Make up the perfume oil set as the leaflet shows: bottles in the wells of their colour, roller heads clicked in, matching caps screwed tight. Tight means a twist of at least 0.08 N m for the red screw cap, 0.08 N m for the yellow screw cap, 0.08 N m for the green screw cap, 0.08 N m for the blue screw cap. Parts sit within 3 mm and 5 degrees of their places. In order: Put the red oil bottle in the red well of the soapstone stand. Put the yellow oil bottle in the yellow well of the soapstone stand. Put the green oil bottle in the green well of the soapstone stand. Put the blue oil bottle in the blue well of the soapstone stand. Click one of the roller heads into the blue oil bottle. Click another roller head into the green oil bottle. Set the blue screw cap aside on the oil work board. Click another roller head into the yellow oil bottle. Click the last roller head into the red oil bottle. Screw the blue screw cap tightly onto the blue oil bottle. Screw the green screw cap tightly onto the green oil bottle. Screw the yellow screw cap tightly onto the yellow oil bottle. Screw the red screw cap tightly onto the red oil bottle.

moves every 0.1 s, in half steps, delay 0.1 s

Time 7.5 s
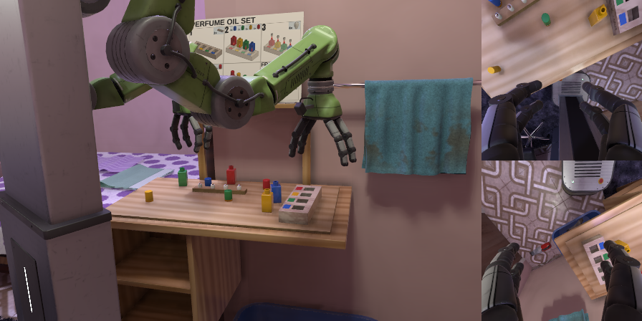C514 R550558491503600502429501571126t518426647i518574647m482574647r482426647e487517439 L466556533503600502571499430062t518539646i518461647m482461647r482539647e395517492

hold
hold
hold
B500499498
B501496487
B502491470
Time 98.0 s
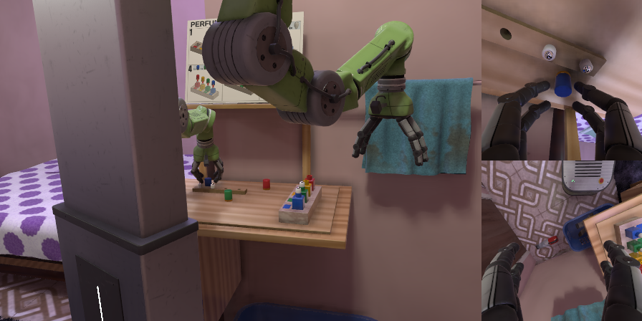C514 R589558484503600502425501566126t518426647i518574647m482574647r482426647e533517431 L468605615499593538400501495028t519522646i518478647m482478647r482522647e452533518

Lt500498500i500504499m500505499r500495499
Lt500490496i500516494m500516494r500485494
Lt500479490i500530485m500527485r500473485
Lt500473486i500536479m500532480r500468480
Lm500523486r500477486
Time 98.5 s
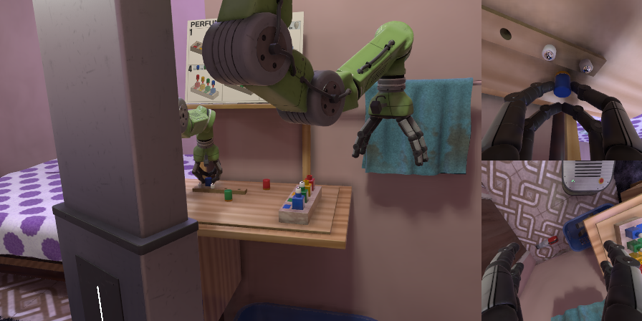C514 R589558484503600502425501566126t518426647i518574647m482574647r482426647e533517431 L468605615499593538400501495020t519518646i518483645m482495641r482505641e452533518

Lt500472486i500537479m500524485r500476486
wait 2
L501476493
L506452487
L519442472500504500500
L537448455500506500500
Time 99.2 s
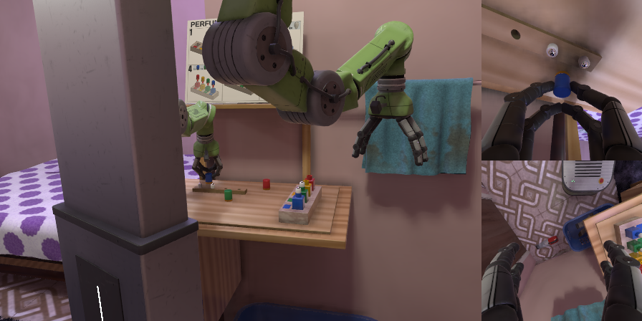C514 R589558484503600502425501566126t518426647i518574647m482574647r482426647e533517431 L470597612499593538400501496019t519518645i518482646m482495641r482505641e452534514

L558466434500508500500
L574484418499510502500
L580494408499512502500
L581492406500514500500
L579492407500514500500
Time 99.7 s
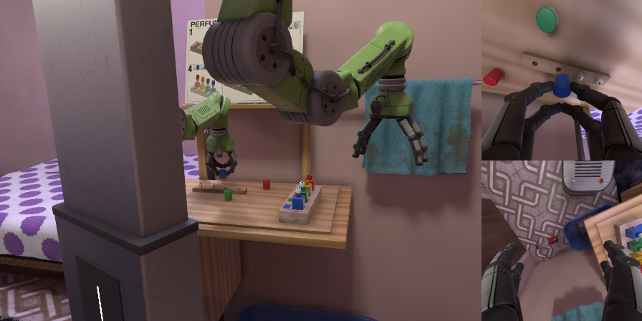C514 R589558484503600502425501566126t518426647i518574647m482574647r482426647e533517431 L485592594501593538400500503019t519518645i518482646m482495641r482505641e453537502

L577494408498512499500
L577494408498512499500
L577496411498514499500
L565510422498512499500
L554526435498510499500
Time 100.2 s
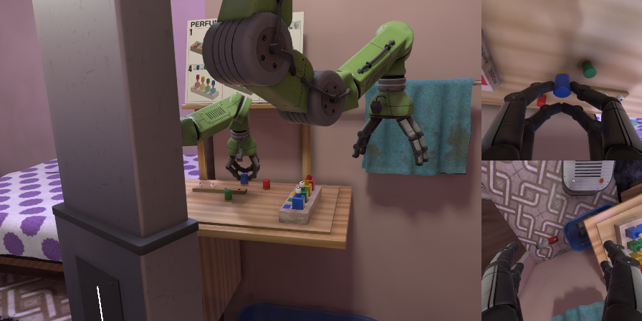C514 R589558484503600502425501566126t518426647i518574647m482574647r482426647e533517431 L506591569506593538401500515019t519518645i518482646m482495641r482505641e450539489

L533536459
L516536482
L504524493
hold
hold
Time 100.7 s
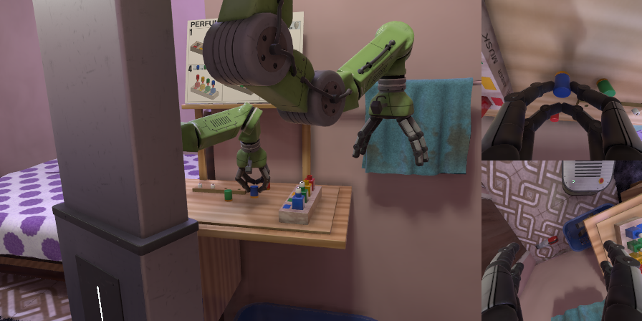C514 R589558484503600502425501566126t518426647i518574647m482574647r482426647e533517431 L510598563507593537402500518019t519518645i518482646m482495641r482505641e450540488

L498498499
hold
hold
L498510499
L500520497
L498524496
